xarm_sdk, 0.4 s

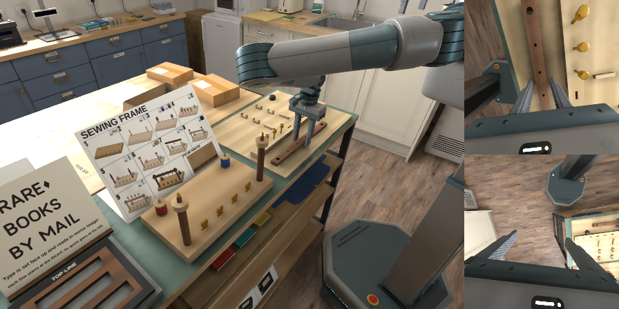R 438 -279 430, 0 0 -100, 0 100 0, 128. L 382 303 31, 0 0 -100, 97 26 0, 44. Base. Camera -259 1015 679, 67 -41 -62, -53 -85 -2
right.set_servo_cartesian([437.8, -279.2, 430.1, -179.9, -0.1, 180.0])
right.set_gripper_position(850)
left.set_servo_cartesian([381.9, 302.8, 30.9, 179.9, -0.3, 104.9])
left.set_gripper_position(294)
base.move(0.0, 0.0, 0.0)

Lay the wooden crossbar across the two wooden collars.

right.set_servo_cartesian([437.4, -279.3, 430.2, -179.9, -0.1, 180.0])
left.set_servo_cartesian([381.3, 302.7, 27.7, 180.3, 0.1, 104.8])
left.set_gripper_position(28)
base.move(0.2, -0.1, 0.0)
